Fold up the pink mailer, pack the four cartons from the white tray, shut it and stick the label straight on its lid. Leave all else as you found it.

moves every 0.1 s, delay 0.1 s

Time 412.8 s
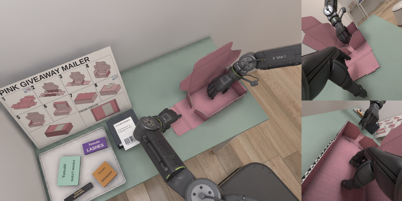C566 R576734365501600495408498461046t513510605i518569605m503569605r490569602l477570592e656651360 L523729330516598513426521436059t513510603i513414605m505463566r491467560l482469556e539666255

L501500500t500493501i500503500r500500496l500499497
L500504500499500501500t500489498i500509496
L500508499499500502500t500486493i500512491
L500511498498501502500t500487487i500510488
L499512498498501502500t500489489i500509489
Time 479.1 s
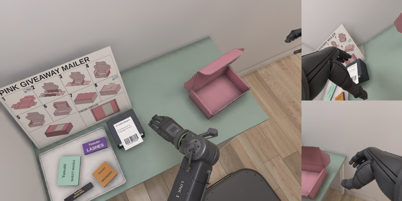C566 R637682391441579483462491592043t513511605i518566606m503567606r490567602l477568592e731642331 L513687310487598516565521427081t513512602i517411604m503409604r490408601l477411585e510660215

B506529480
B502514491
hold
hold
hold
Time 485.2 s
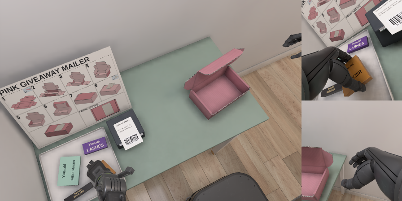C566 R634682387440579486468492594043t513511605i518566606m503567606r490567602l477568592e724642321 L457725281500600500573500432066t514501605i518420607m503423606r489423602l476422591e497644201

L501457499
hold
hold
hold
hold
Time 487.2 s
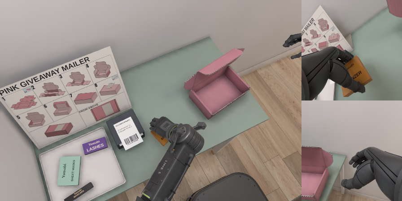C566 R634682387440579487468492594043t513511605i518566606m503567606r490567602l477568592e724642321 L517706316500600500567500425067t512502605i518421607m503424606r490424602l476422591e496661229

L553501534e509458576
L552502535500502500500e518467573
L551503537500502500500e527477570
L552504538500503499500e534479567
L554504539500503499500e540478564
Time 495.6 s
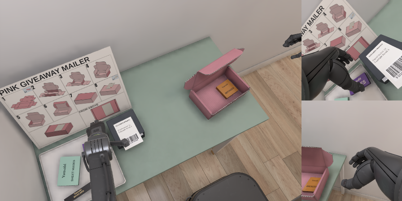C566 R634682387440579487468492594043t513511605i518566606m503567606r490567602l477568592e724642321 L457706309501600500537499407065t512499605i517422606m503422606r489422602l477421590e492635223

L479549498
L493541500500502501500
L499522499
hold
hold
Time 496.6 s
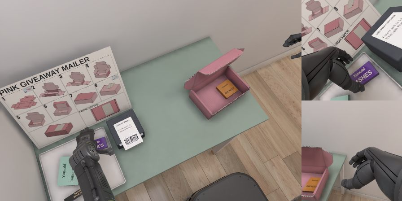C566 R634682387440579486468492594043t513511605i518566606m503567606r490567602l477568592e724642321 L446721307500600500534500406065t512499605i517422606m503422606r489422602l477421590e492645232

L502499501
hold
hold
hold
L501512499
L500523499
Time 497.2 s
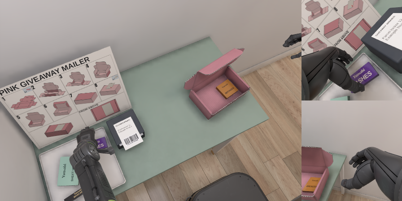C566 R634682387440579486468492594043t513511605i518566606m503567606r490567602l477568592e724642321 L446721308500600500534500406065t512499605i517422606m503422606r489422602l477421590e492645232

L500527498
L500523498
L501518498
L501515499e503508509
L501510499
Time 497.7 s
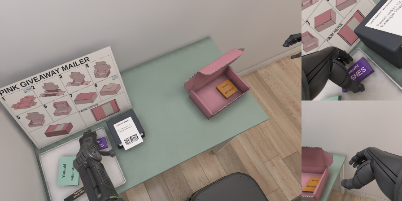C566 R634682387440579486468492594043t513511605i518566606m503567606r490567602l477568592e724642321 L446731308500600500533500406065t512499605i517422606m503422606r489422602l477421590e494651235

hold
hold
hold
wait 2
Lt500496500i500504500m500505500r500505500l500503501
hold
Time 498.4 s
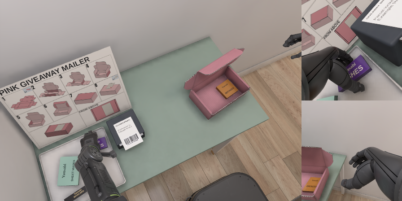C566 R634682387440579486468492594043t513511605i518566606m503567606r490567602l477568592e724642321 L446734308500600500533500406064t512499605i517423606m503422606r489422602l477421590e494652237

Lt500496500r500505500l500504501
Lt500496500i500503500m500505500r500505500l500507501
Lt500496500i500504500m500505500r500505500l500507501
Lt500496500m500505500r500505500l500505500
Lt500496500i501504500m500505500r500505500l500504500
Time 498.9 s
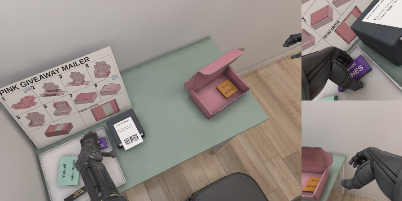C566 R634682387440579486468492594043t513511605i518566606m503567606r490567602l477568592e724642321 L446734308500600500533500406051t512493605i517429606m503429605r489431602l477430592e494652237

Lt500496500i501504500m500505500r500505500l500504500
Lt500496500i500504500m500505500r500505500l500504500
Lt500496500i500505500m500505500r500505500l500504500
Lt500501500i500505500m500505500r500499500l500504500
Li500501500m500505500l500504500
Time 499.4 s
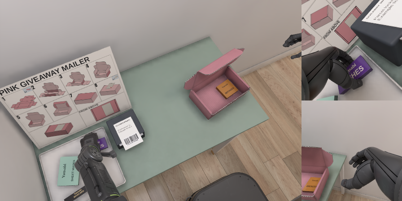C566 R634682387440579486468492594043t513511605i518566606m503567606r490567602l477568592e724642321 L446734308500600500533500406042t513490605i518435606m503435605r489437602l477437592e494652237

Lt500491499i500503499m500501499r500501500l500502500
Lt501481498i500507499m500501499
Lt502475495i499510498m500504499r500503499
Lt501478496i499511498m500506499r500503499
L500494499t501478495i499513497m500508498l500501500
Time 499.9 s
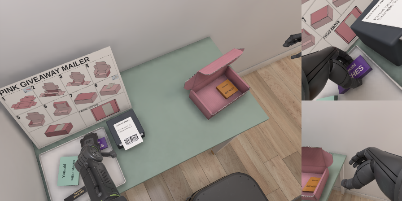C566 R634682387440579486468492594043t513511605i518566606m503567606r490567602l477568592e724642321 L446734308500600500533500406039t513487605i517435605m503435605r489436602l477439592e494652237

L500485500
L500470500
L501454500
L502443500
L502437500
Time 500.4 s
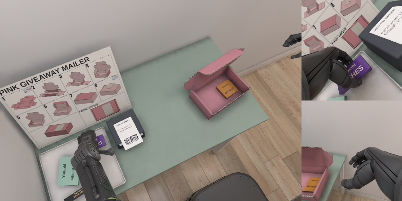C566 R634682387440579486468492594043t513511605i518566606m503567606r490567602l477568592e724642321 L446723308500600500534500406039t513487604i517436605m503436605r489437602l477440592e493646234

L502447499
L501468499
L501487499e499492500
hold
Lt499478496i501513498
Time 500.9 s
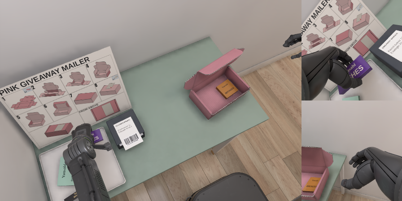C566 R634682387440579486468492594043t513511605i518566606m503567606r490567602l477568592e724642321 L447707308500600500534500406039t513487604i517436605m503436605r489437602l477440592e492638227

hold
hold
hold
hold
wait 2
L523498503500499500500
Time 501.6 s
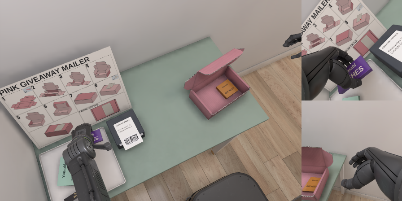C566 R634682387440579486468492594043t513511605i518566606m503567606r490567602l477568592e724641321 L446706308500600500533500406039t512488605i518436605m503436605r489436602l477440592e492637228

L546498508500498500500t502477495i499512498
L564498511500497500500e500493485
L569498512500496500500
L569499512500496500500
L569498512501496500500
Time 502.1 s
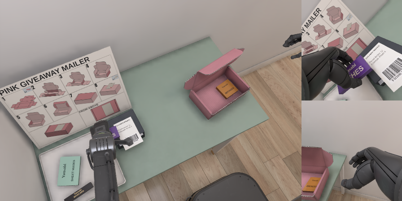C566 R634682387440579486468492594043t513511605i518566606m503567606r490567602l477568592e724642321 L465706311500600499537500407039t513488605i517436605m503436605r489436602l477440592e492634223

L568499510501497499500
L568498509500497499500
L567498509500497499500
L567499510500496499500e500500527
L567499511500496500500e501499535
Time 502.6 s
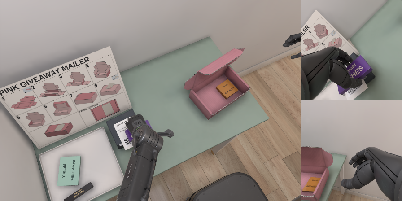C566 R634682387440579486468492594043t513511605i518566606m503567606r490567602l477568592e724642321 L495706316499600500542500409039t513488605i517436605m503436605r489436602l477440592e492635226

L568499512500496500500e503500542
L568500515500497500500e506501550
L566502518500497499500e512503558
L562505525500497499500e518501565
L558507532500497499500e524502568
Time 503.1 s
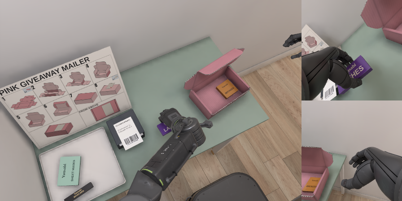C566 R634682387440579487468492594043t513511605i518566606m503567606r490567602l477568592e724641321 L525706323499600500547500412039t513488605i517436605m503436605r489436602l477440592e494635245

L556507537500497499500e532505568
L555507540500497500500e537509565
L554506540501496500500e542503562
L553505541501496500500e549495559
L550505543501497500500e551495553
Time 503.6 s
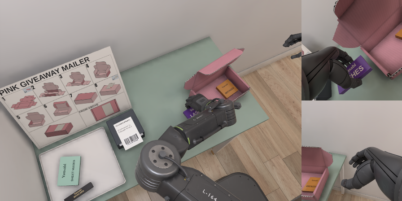C566 R635683387440579486468492594043t513511605i518566606m503567606r490567602l477568592e724641321 L550709340500600499552499414039t513488605i517436605m503436605r489436602l477440592e507637274

L546508545501497500500e552506545
L536519543501497500500e549519536
L525529537501497500500
L513534523
L505535509501499499500
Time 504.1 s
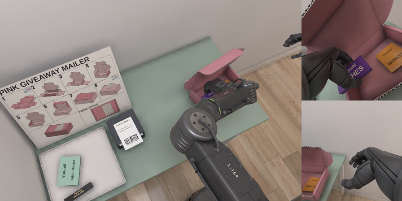C566 R635682387440578486468492594043t513511605i518566606m503567606r490567602l477568592e724641321 L569716359500600499556499417039t513488605i517436605m503436605r489436602l477440592e529641294

L500533501
L498530498
L498523498t500478495m501507499
L499515499
L500510499
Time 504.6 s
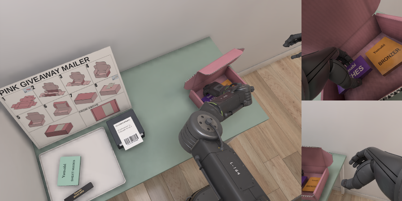C566 R635682387440579486468492594043t513511605i518566606m503567606r490567602l477568592e724641321 L570729362500600499557499418039t513488605i517436605m503436605r489436602l477440592e535651295

L500508499
hold
hold
hold
hold
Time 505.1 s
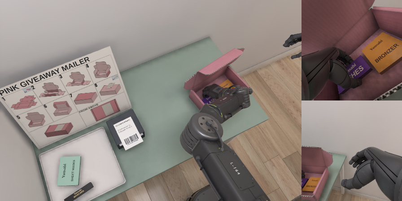C566 R635682387440578486468492594043t513511605i518566606m503567606r490567602l477568592e724641321 L570734362500600500557499418039t513488605i517436605m504436605r489436602l477440592e536653295

hold
hold
L498499498
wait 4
L500500498t500489498i500506499m500504499r500501500
Lt499500500i500501500m500501500r500501500
Lt500501500i500499500m500499500r500499500l500499500
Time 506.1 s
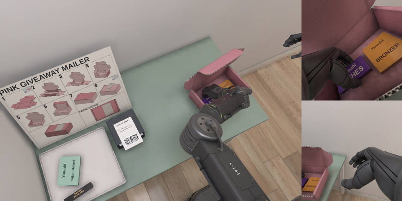C566 R635682387440578486468492594043t513511605i518566606m503567606r490567602l477568592e724641321 L570734361500600500557499418040t512489604i518436605m504436605r489436602l477440592e535653295

Lt500501500i500498500m500498500r500498500l500498500
Lt500501500i500497500m500497500r500497500l500497500
Lt500502500i500497500m500497500r500497500l500496500
Lt500506500i500493500m500492500r500492500l500488500
Lt500504500l500488500
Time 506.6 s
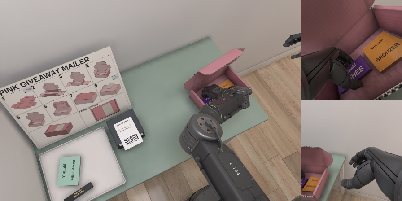C566 R635682387440578486468492594043t513511605i518566606m503567606r490567602l477568592e724641321 L570734361500600500557499418047t512492605i518432605m503432606r489433602l477436592e535654295

Lm500496500
Rt500501500i500498500m500498500r500498500
R496503497503494499500t500505500i500495500m500495500r500495500l500497500
R492508494506488498500i500494500m500495500
R490513493508482498500t500505500m500496500r500496500l500497500
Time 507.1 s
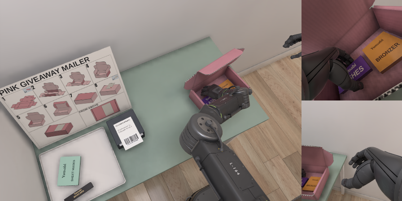C566 R634683387441579486464490593037t513514605i518563606m503564606r490563602l477567592e724641321 L570734361500600500557499418056t512495605i518427605m503427606r489427602l477425592e535654295

R489514492508480497500l500496500
R489514492509480497500t500512498i500493499m500496499
R488513492509480497500t500501500i500500499m500499500
R487514491509480497500i500502500 L500499498
R487514492509479497500
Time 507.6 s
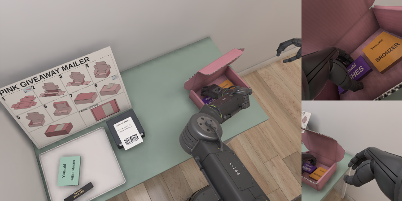C566 R630690384449584479438481576025t513521604i518558605m503559605r490561602l477562592e720645324 L570734361500600500557499418056t512495605i518427605m503427606r489427602l477425592e535654295

R487514492509479497500
R487515492509480497500
R487515492509480497500
R486514493509480497500
R486513494509480497500
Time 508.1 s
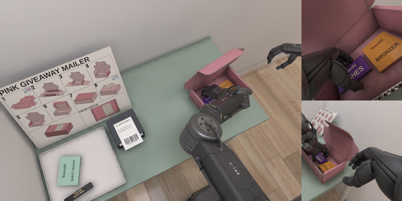C566 R625696381459588477419476553029t513518605i518560605m503560605r490561602l477562592e715652329 L570734361500600500557499418056t512495605i518427605m503427606r489427602l477425592e535653295

R485513496509480497500
R485513497509480496500
R484513498509480496500
R483512498509480497500
R483512499509480497500e472508515
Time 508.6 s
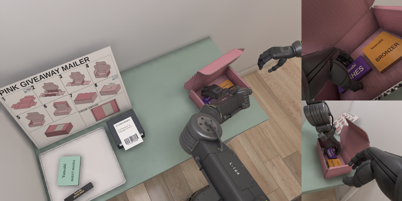C566 R618703380472593479405475519030t513518605i518560605m503560605r490561602l477562592e705658334 L570734361500600500557499418056t512495605i518427605m503427606r489427602l477425592e535653295

R483512499509480497500
R483512499509480496500
R484512498509480496500
R484512499509480497500
R484512498509480497500
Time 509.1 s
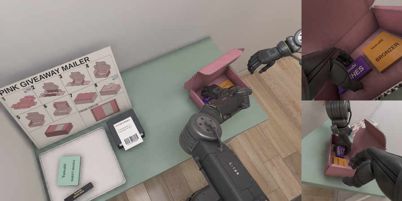C566 R611710380482597484403480485030t513518605i518560605m503560605r490561602l477562592e693661340 L570734361500600500557499418056t512495605i518427605m503427606r489427602l477425592e535654295

R483511499509480497500
R483512498509480497500
R484512498509480497500
R488509498507485497500
hold
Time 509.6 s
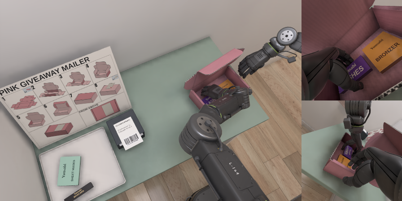C566 R604715380490599493412487454030t513518605i518560605m503560605r490561602l477562592e680663344 L570734361500600500557499418056t512495605i518427605m503427606r489427602l477425592e535654295

hold
hold
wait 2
R499499499
R498499499
hold
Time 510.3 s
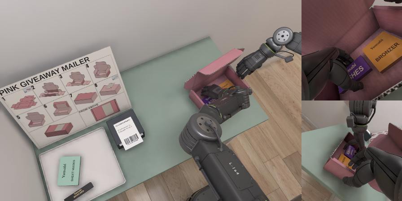C566 R604716380491599494414490450030t513518605i518560605m503560605r490561602l477562592e677663344 L570734361500600500557499418056t512495605i518427605m503427606r489427602l477425592e535654295

hold
R500499498
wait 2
R501504499
R502508500
R502509499
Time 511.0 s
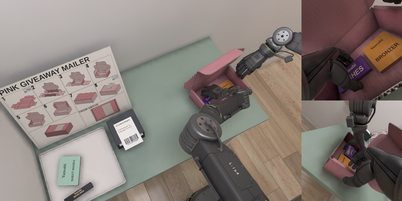C566 R603717380491599494414490450030t513518605i518560605m503560605r490561602l477562592e676664344 L570734361500600500557499418056t512495605i518427605m503427606r489427602l477425592e535654295

R501508499
R500507498
R500509498
R500511498
R500513498m501502501
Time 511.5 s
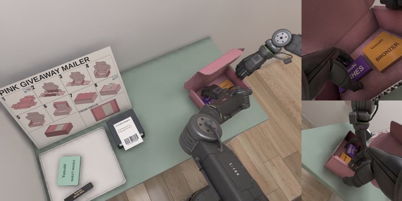C566 R604719380490599494414489450029t513518605i518560605m503559604r490561602l477562592e676665344 L570734361500600500557500418056t512495605i518427605m503427606r489427602l477425592e535654295

R501513499
Rm501502502
hold
Rm501502503
Rm500503504
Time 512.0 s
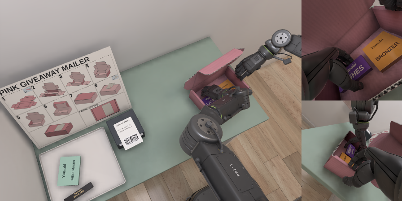C566 R603719380489599494414487451029t513518605i518560605m503559603r490561602l477562592e675666344 L570734361500600500557500418056t512495605i518427605m503427606r489427602l477425592e535654295

Rt500497500i500505501m501507504r500503500l500504500
R502508499t500494500i499509501m501511504r500507500l500507500
R502505498i499510501m501513504e500497502
R500501498i499510501m501513504
R500496497m500513504
R500487497i500499500m500513504
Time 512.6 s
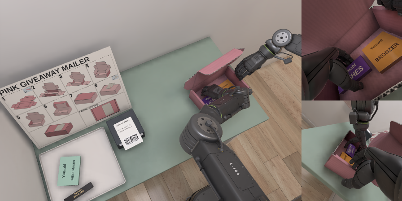C566 R604719381490599494414488451042t513513605i517570606m504564605r490567602l477569592e676665344 L570734361500600500557499418056t512495605i518427605m503427606r489427602l477425592e535654295

R501479498500501499500i501496500m500506501
R505476499497507500500i501496499m500495498
R511480499494513502500m499493498
R515485499491518502500m499494498
R516487499490519503500
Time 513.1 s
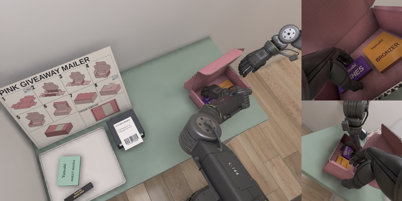C566 R606712380489599491409486460043t513512605i518566605m503569606r490567602l477569592e681662344 L570734361500600500557499418056t512495605i518427605m503427606r489427602l477425592e535654295

R516488499490519503500
R516488499490519503500
R516488500490520502500
R516488500490520502500e524493491
R516488500491520502500e524492491
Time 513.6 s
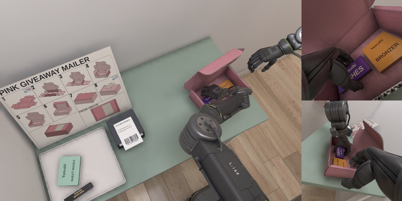C566 R613706381481596480403479491042t513512605i518567605m503567605r490567602l477569592e693661340 L570734361500600500557499418056t512495605i518427605m503427606r489427602l477425592e535654295

R516488500491520503500e524492490
R516488500491519503500
R516488502490519503500
R515488503490519502500
R515489505490520502500
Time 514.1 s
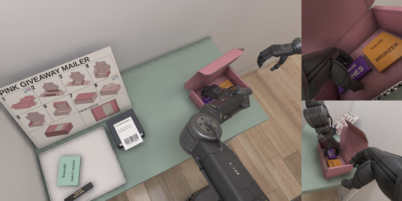C566 R620701381470592474406476524042t513512605i518567605m503567605r490567602l477569592e704657335 L570734361500600500557499418056t512495605i518427605m503427606r489427602l477425592e535654295

R514489506491520502500
R513489508491520503500
R512488509491519503500
R512489511491519503500
R511489511491519502500
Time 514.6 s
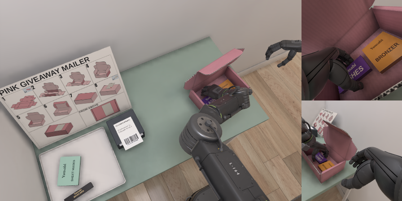C566 R626696385459587472419479554042t513512605i518567605m503567605r490567602l477569592e711654331 L570734361500600500557499418056t512495605i518427605m503427606r489427602l477425592e535654295

R511490511490520502500
R511490511490520502500
R511491511491520503500
R511491511491520503500
R510491510492518502500
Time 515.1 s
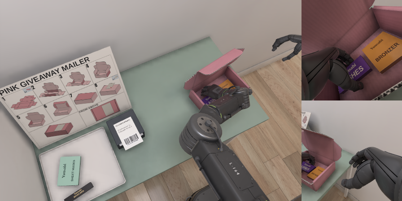C566 R630692390448581473438486577042t513512605i518567605m503567605r490567602l477569592e715650329 L570734361500600500557499418056t512495605i518427605m503427606r489427602l477425592e535654295

R507493506494513501500
R502496502
hold
hold
hold
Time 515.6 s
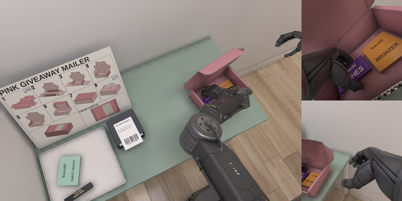C566 R633690394442578476452492587042t513512605i518567605m503567605r490567602l477569592e717648327 L570734361500600500557499418056t512495605i518427605m503427606r489427602l477425592e535654295

L500492499t500502500i500497500m500497500r501497500l499497499
L500481498500499501500t500508500i500492500m500491500r501491500l499493497
L499463496500496501500t500513499i500487499m500486499r500489500l500490496
L496449492500493500500t500516497i500484497m500484498r500484498l500488494e489470500
L487447480500491500500t501513496i500487496m500487497r500487497l500489494e481460495
Re499499501 L476454467500490500500r500491497e475450489
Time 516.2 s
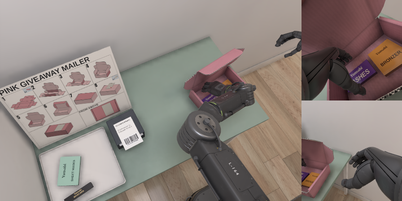C566 R633690394442578476452492587042t513512605i518567605m503567605r490567602l477569592e717648327 L570723360500600500560500420081t512508604i518413604m503412605r489414602l477416588e532648294

L464469456500490500500l500497498e472447483
L455480452499489500500i500499499l499497498e470453477
L449487452499489500500e465466469
R500499499 L446489453499489500500e462478463
L445491455499489500500e462486459
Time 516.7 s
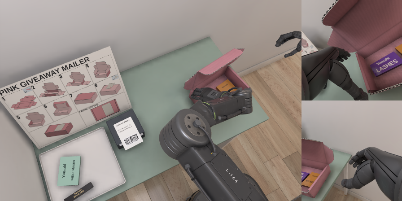C566 R633690394442578476452491587042t513512605i518567605m503567605r490567602l477569592e717647327 L555709343500600501572501430081t513516601i518406601m503405603r490405599l476408583e519627286

L444492456498489500500e463489455
L443493456498489500500e465492451
L441493457499490500500e468494447
L440496460499490500500e471499445
L439499465499489500500e474506444
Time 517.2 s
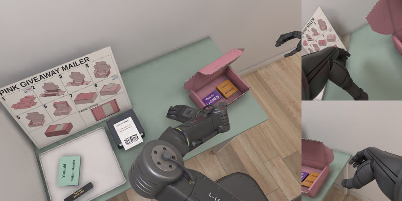C566 R633690394442578476452491587042t513512605i518567605m503567605r490567602l477569592e717647327 L533706326500600500581500441081t513516601i518405601m503405603r490405599l476407582e503622265

L437501469499489501500e478508445
L436501471500489501500e484507449
L436500473500490501500e487510449
L436499473500490500500e491516451
L436500473500490500500e493522451
